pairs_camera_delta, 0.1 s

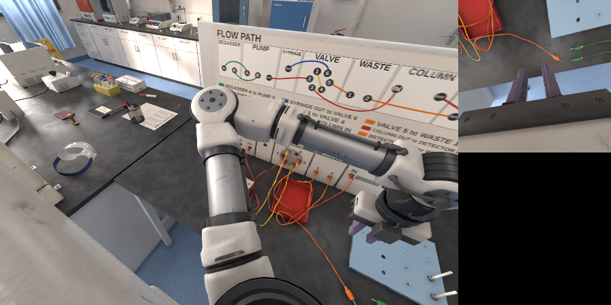R 312 191 433, 4 67 74, 87 35 -36, 26. Base. Head 30 44. Camera 665, 0 -72 -69

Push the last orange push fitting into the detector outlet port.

position x=-9 y=+13 z=-34 rotation rx=-3.1 ry=-1.1 rz=+1.2 | base forward=+0 left=+0 turn_left=+0.0
